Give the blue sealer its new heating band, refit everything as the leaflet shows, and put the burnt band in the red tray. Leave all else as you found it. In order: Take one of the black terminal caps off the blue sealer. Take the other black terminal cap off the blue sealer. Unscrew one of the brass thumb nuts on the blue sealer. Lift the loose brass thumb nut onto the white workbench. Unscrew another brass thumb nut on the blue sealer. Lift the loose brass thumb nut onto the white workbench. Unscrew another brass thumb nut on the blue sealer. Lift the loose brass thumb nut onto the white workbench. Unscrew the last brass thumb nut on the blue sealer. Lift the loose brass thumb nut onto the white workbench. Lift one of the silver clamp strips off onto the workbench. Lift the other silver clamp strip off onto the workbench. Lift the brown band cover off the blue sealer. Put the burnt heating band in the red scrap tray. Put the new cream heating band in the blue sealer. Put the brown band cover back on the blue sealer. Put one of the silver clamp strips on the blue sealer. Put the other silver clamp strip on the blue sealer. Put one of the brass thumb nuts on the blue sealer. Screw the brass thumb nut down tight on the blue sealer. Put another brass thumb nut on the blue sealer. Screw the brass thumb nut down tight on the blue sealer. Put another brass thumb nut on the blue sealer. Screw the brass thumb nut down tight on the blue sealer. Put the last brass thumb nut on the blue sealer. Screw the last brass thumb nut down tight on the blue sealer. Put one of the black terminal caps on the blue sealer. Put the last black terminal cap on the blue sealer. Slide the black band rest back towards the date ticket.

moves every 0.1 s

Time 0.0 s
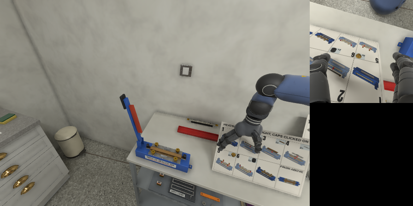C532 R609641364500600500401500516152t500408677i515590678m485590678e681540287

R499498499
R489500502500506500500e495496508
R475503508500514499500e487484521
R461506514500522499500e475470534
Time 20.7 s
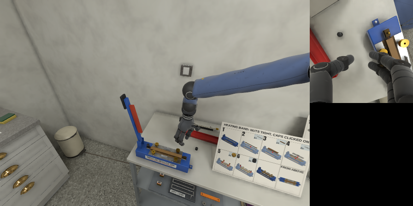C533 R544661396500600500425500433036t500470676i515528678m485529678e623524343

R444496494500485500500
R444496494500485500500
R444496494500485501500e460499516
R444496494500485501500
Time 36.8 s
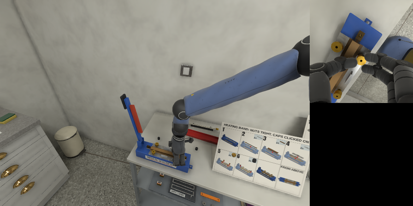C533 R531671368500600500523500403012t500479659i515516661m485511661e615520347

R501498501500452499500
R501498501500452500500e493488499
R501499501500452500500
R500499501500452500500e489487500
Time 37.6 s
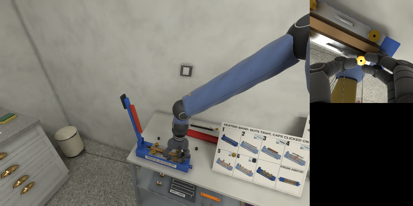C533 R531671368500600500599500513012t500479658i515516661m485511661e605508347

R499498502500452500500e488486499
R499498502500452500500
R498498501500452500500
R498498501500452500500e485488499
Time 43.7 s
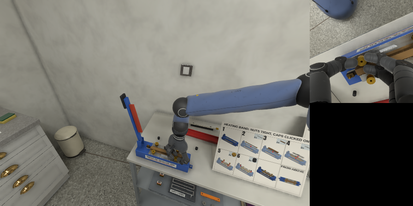C533 R531670368500600500426500567012t500480658i515515660m485516660e628547345

R499499499500453500500t500507497i500495497m500494497e496490501
R499499500500453500500
R499498499500453500500
R498499499500454500500e499491500
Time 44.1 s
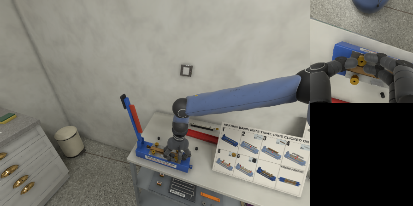C533 R531671368500600500400500501012t500481658i515515660m485516660e627543345

R498499499500453500500
R498499499500452500500
R498499499500452500500e497488500
R499499499500452500500
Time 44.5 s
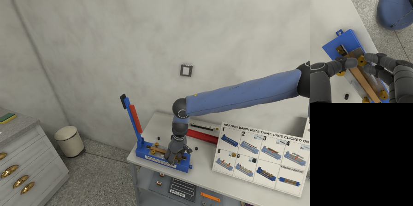C533 R531671368500600500425500433012t500480658i515515660m485516660e625538345

R499499499500452500500
R499499499500452500500e497490500
R499499499500452499500
R499499499500452499500
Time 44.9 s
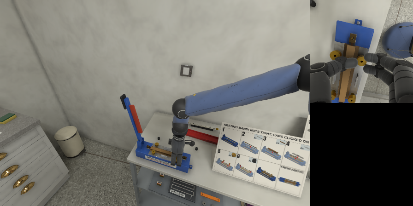C533 R531671368500600500481500402012t500481658i515515660m485516660e622533346

R499499499500453500500e495490500
R499498499500453500500
R499498499500452500500
R499499499500452500500e494488500
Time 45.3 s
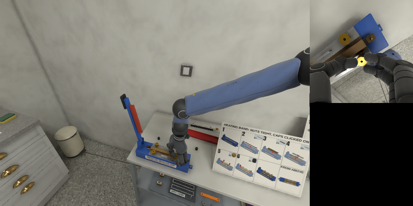C533 R531671368500600500560500420012t500481658i515515660m485516660e620528346

R499499499500452500500
R499498499500452499500
R500498499500452499500e493488500
R500499499500452500500
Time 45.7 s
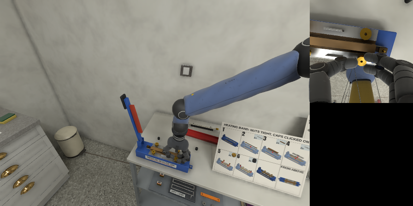C533 R531671368500600500598500482012t500480658i515515660m485515660e616521346

R500499499500452500500e492488500
R500499500500452500500
R500499500500453499500
R500498500500453499500e489487500
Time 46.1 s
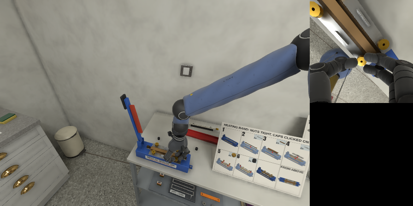C533 R531671368500600500585500553012t500480658i515515660m485515660e612516347

R500499500500452500500
R500499500500453500500
R500499500500469500500
R500499500500489499500
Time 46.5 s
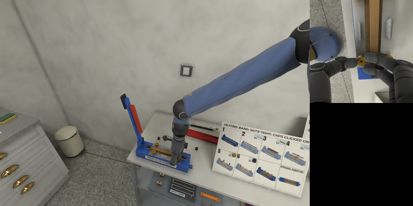C533 R531671368500600500544500590012t500480659i515515660m485515660e608511346

hold
hold
Rt500504498i500497499m500496498
R500499500500503500500t500501500i500499500m500499500
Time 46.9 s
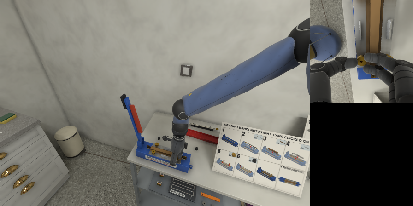C533 R531671368500600500544500590012t500480659i515515660m485515660e607511346

R500499500500509500500t500499500i500501500m500501500e502502500
R499499500501517500500t500497500i500503500m500503500e507508500
R499499500501530500500t500496500i500505500m500505500e522526500
R499499500500541500500t500494500i500507500m500507500
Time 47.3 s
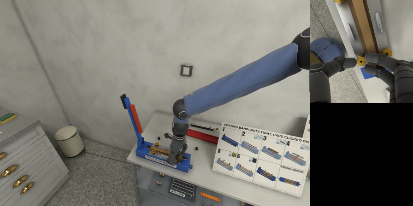C533 R531670368500600500572500569019t500477659i515518660m485519660e612515346

R500500499500546500500t500497500
R498499499500547500500t500499500i500504500
R498498499501547500500t500501500
R499499499501547499500e509513500
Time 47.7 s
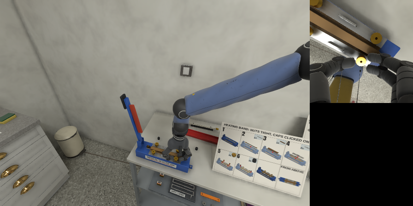C533 R531670368500600500600500503025t500475659i515523660m485523660e617523346

R499499499500547500500
R498499499500547500500
R499499499500547500500e506513500
R499499499500547500500
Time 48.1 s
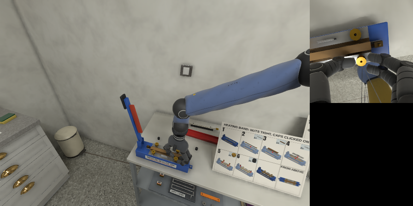C533 R531670368500600500576500435025t500475659i515523660m485523660e620529346

R498499499500547500500
R499500499500546499500e506513500
R499499499500547499500
R499499499500547500500e506513499
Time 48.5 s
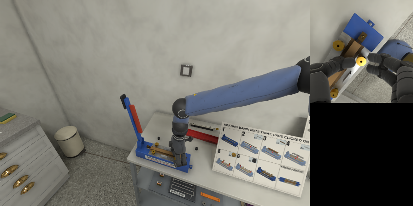C533 R531671368500600500514500401025t500475659i515523660m485523660e623534346

R499499499501547500500
R499499499501547500500
R499499499500545500500e504510499
R499499500500543500500e499499500
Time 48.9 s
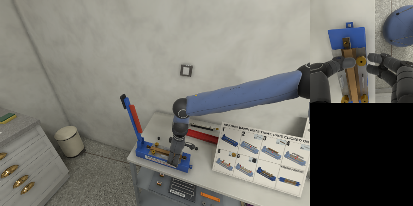C533 R531670368500600500446500416025t500475659i515523660m485523660e625539345

R498499500500542500500
R498498499500544500500e505509499
R500499499500546500500
R499499499500546500500e504511499
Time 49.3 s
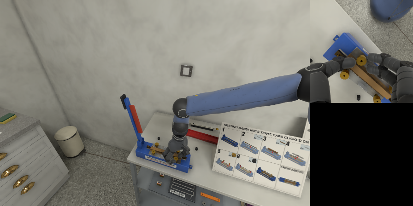C533 R531671368500600500405500470025t500475659i515523660m485523660e626542345

R499500499500546500500
R499498499500547500500
R499499499500548500500e503511499
R499500499500547499500
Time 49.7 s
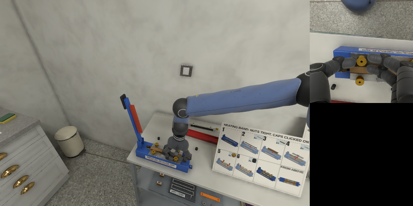C533 R531671368500600500406500533025t500475659i515523660m485523660e628546345

R498499499500547500500
R499499499501547500500e504512498
R500499499500547500500
R498498499500545500500e502509499
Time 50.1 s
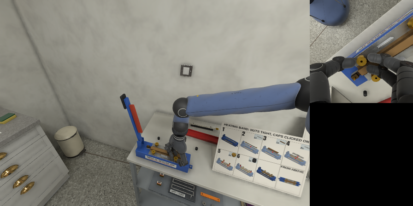C533 R531671368500600500460500591025t500475659i515523660m485523660e629551344

R498499499500530500500
R498499499500511500500
hold
hold
Rt500506500i500495500m500495500
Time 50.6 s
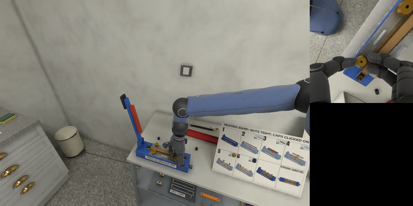C533 R531671368500600500477500597025t500476659i515523660m485523660e630552344

hold
Rm500495500
Rt500498500i500495500m500495500
Ri500495500m500495500
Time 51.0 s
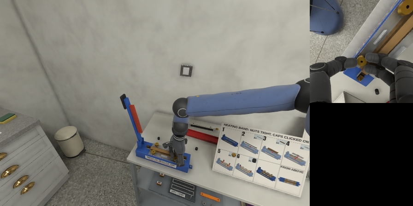C533 R531671368500600500477500597015t500479659i515517660m485517660e629552344

Ri500495500m500495500
Ri500495500m500495500
Ri500495500m500500499
Rt500503499i500499499m500498498
Rt500505498i500498498m500497497
Rt500507497i500496497m500494497
hold
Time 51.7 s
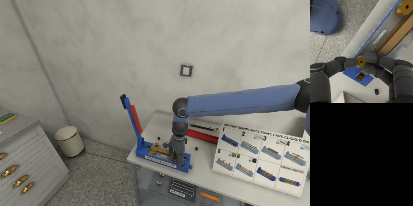C533 R531671368500600500477500597012t500479658i515513660m485515660e629552344

R499499499500493499500t500506497
R499499499500475499500t500507497i500495497m500493497
R499499499500460500500e499492500
R500499499500454500500
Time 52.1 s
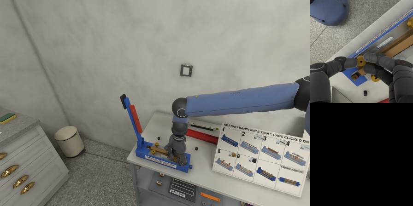C533 R531671368500600500445500583012t500480658i515513660m485515660e628550345

R500499499500453500500
R499499499500454500500e499492500
R499499500500454500500
R499499500500454500500e498491500
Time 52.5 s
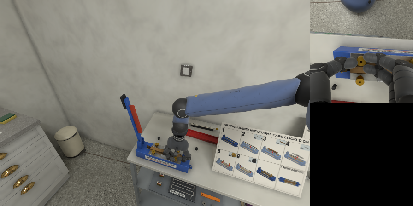C533 R531671368500600500403500526012t500480658i515514660m485515660e627546345

R499499500500454500500
R499499500500454500500
R499499500500454500500e498490500
R499499500500454500500
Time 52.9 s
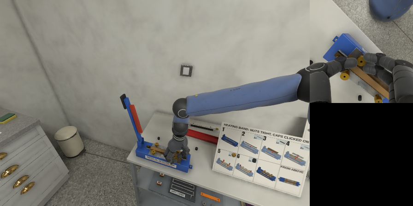C533 R531671368500600500407500464012t500480658i515514660m485515660e626541345

R499499500500454499500
R499499500500454499500e495489501
R499499500500454500500
R499499500500454500500
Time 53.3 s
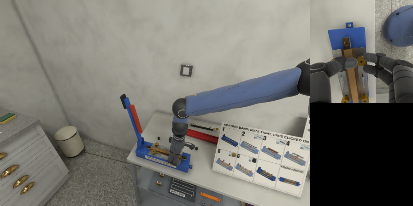C533 R531670368500600500461500408012t500480658i515514660m485515661e624536346

R499499499500454500500e496489500
R499499499500454499500
R499499499500454499500
R499499499499454500500e495489500
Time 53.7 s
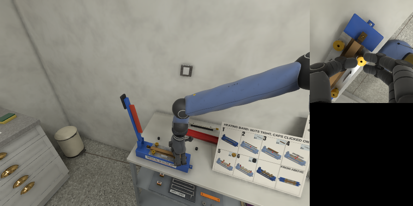C533 R531670368500600500531500405012t500480658i515514660m485515661e622531346

R499499499499453500500
R499499499500452500500
R499499499500452500500e495489500
R499499499500453500500
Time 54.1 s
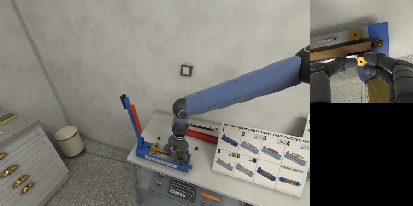C533 R531670368500600500587500450012t500480658i515514660m485515661e618525346

R499499499500452499500t500506497m500492496
R499499499500451500500e490488501
R499499499500452500500
R499499499500452500500
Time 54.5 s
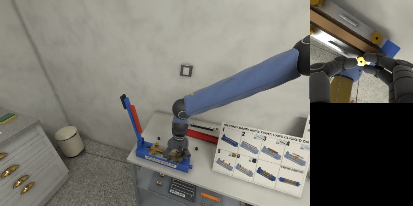C533 R531671368500600500597500522012t500480658i515514660m485515661e614519346

R499499499500451500500e491488500
R499499499500452500500
R499499499500452500500
R500499499500465500500
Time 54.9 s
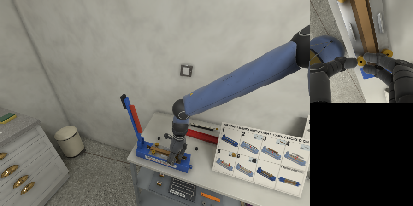C533 R531671368500600500564500577012t500480658i515514660m485515661e610513346

R500499499500485500500
hold
hold
Rt500504498i500496498m500494497
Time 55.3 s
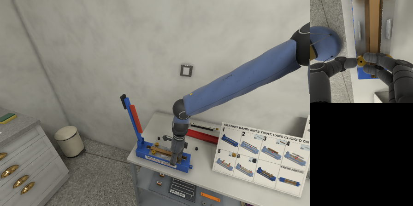C533 R531671368500600499544501590012t500480658i515514660m485515661e610513346

R500499499501503499500t500501499i500499499m500498499
R499499499501509499500t500499500i500501500m500501500
R499499499500516500500t500498500i500503500m500503500e504504500
R500499499500530501500t500496500i500504500m500504500
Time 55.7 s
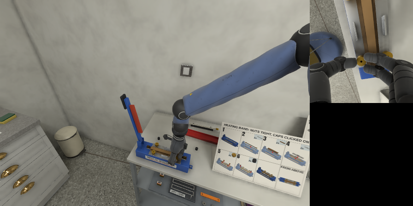C533 R531670368500600500561500579015t500478658i515515660m485516661e610513346

R499499499500542500500t500495500i500506500m500506500
R499499499500546500500i500508500m500506500e508515501
R498499500501548500500t500499500i500506500
R498499500501548500500
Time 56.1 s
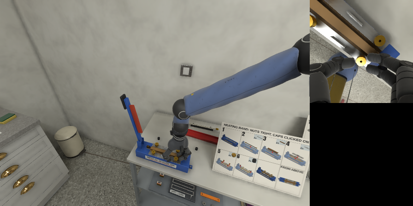C533 R531671368500600500598500519025t500474658i515522660m485522661e614519346

R499499499500547500500e508514500
R499499499500547500500
R499499499500547500500
R499498499500547500500t500501500m500500499e509514499
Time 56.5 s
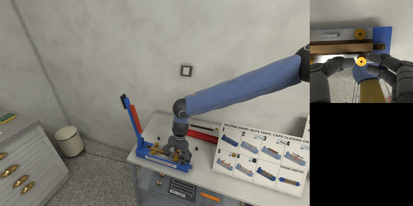C533 R531670368500600500590500456026t500475658i515523660m485523661e619525346

R499499499500547499500
R498499499500547499500
R499499499501548500500e508513499
R499499499501548500500
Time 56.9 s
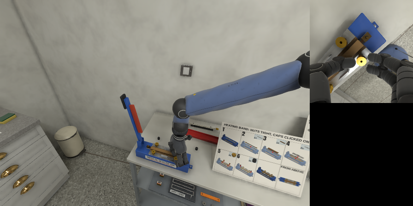C533 R531670368500600500528500404025t500476658i515523660m485523660e621530346

R499499499500547500500
R498499499500547500500e505514500
R499499499500548500500
R499499500500548500500e505512499
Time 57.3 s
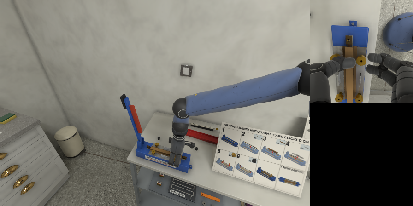C533 R531670368500600500456500410025t500476658i515523660m485523660e624536345

R499500499500547500500
R499499499500546500500
R499499499500531499500
R499499500500512499500
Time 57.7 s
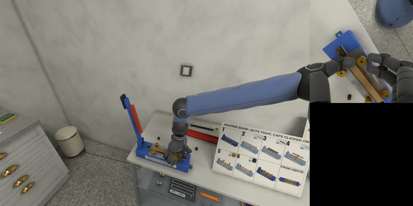C533 R531670368500600500416500446025t500476658i515523660m485523660e626541345

hold
hold
Rt500502500i500497499m500498500
Rt500505500i500495499m500495500
Ri500495500
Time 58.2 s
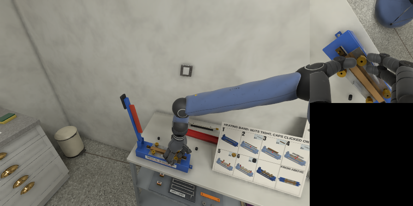C533 R531670368500600500415500447019t500479658i515520660m485520660e626541345

Ri500495500m500495500
Rt500503500i500496500m500495500
Rt500498500i500495500m500495500
Ri500495500m500495500
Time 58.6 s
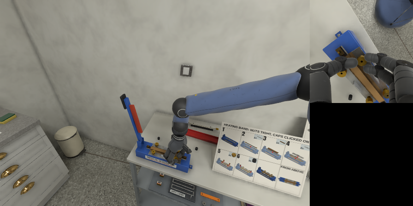C533 R531670368500600500415500447013t500480658i515515660m485515660e626541345

Rt500499500i500500501m500499500
R499499499t500504499i500499499m500499499
Rt500507497i500497497m500497497e502499499
Rt500507497i500496497m500496497
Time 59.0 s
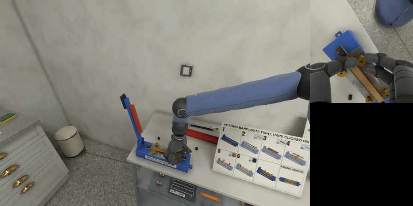C533 R531670368500600500415500447012t500480658i515515660m485515660e626540345

Rt500506497
R499499499500499500500t500507497i500494497m500494497
R499499499500484500500
R499499499500465500500e498492500
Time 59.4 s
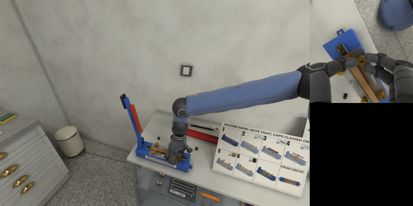C533 R531670368500600500426500432012t500480658i515515660m485515660e625539345

R499499499500456500500
R499499499500454500500
R499499499500454500500e497490500
R499499499500453500500
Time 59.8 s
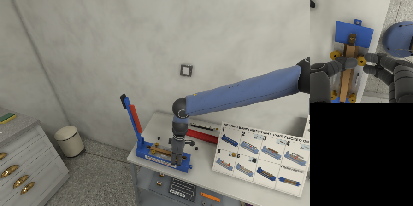C533 R531670368500600500489500401012t500481658i515515660m485515660e623535346

R499499499500452500500
R499499499500453500500e495489500
R499499499500453499500
R499499499500452499500
